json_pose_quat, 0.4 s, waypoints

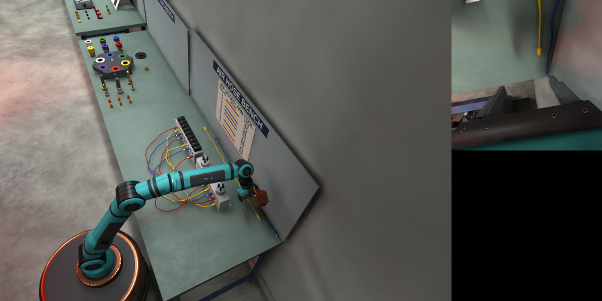R 842 -414 132, -8 -57 -82, 99 -14 0, 88. Base. Camera 204 -811 1450, 45 45 -77, 78 -62 9
{"arm": {"position": [0.842, -0.414, 0.132], "rotation": [0.199, 0.721, 0.624, -0.226], "gripper": 0.088}, "base": [0.000, 0.000, 0.000]}

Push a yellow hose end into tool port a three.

{"arm": {"position": [0.855, -0.439, 0.058], "rotation": [0.191, 0.739, 0.602, -0.232]}}
